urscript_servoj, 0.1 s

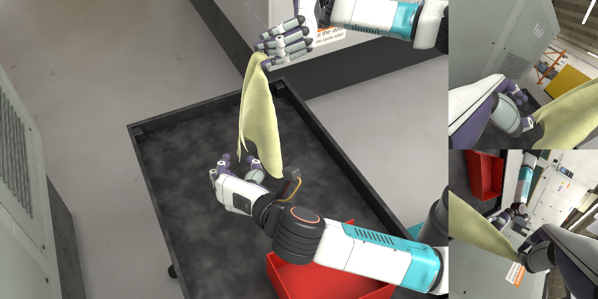R joints 92 49 -41 114 72 -67 -56, 586 -146 1234, 95 -6 -31, 4 100 -8, 0, tips 17 51 119, 22 64 123, 5 44 121, -13 49 119, -28 51 106. L joints 83 19 -59 58 123 -53 21, 676 -74 1058, -41 -86 -30, -91 42 1, 32, tips 15 -24 122, 21 -71 123, 4 -71 123, -12 -71 119, -27 -74 108. Torso joints 303. Camera 853 438 1698, -19 -64 -74, -93 36 -8
servoj([1.5979, 0.8585, -0.7160, 1.9845, 1.2522, -1.1733, -0.9688]) # right
rq_move(255) # right
set_thumb([0.017, 0.051, 0.119]) # right
set_index([0.022, 0.064, 0.123]) # right
set_middle([0.005, 0.044, 0.121]) # right
set_ring([-0.013, 0.049, 0.119]) # right
set_little([-0.028, 0.051, 0.106]) # right
servoj([1.4529, 0.3310, -1.0218, 1.0206, 2.1402, -0.9190, 0.3704]) # left
rq_move(168) # left
set_thumb([0.015, -0.024, 0.122]) # left
set_index([0.021, -0.071, 0.123]) # left
set_middle([0.004, -0.071, 0.123]) # left
set_ring([-0.012, -0.071, 0.119]) # left
set_little([-0.027, -0.074, 0.108]) # left
set_torso([0.303])

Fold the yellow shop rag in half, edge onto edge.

set_thumb([0.017, 0.054, 0.118]) # right
set_index([0.021, 0.056, 0.121]) # right
set_middle([0.004, 0.044, 0.121]) # right
set_little([-0.028, 0.051, 0.107]) # right
rq_move(169) # left
set_thumb([0.015, -0.025, 0.122]) # left
set_index([0.021, -0.072, 0.123]) # left
